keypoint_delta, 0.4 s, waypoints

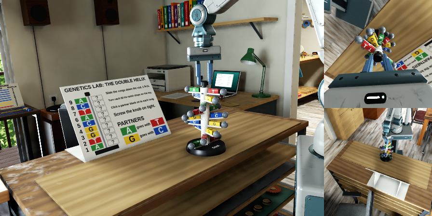R 144 135 994, 0 100 1, -100 0 -6, 27. Camera 401, -1 22 98, 100 6 0

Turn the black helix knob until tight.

R500500500473501497527501502
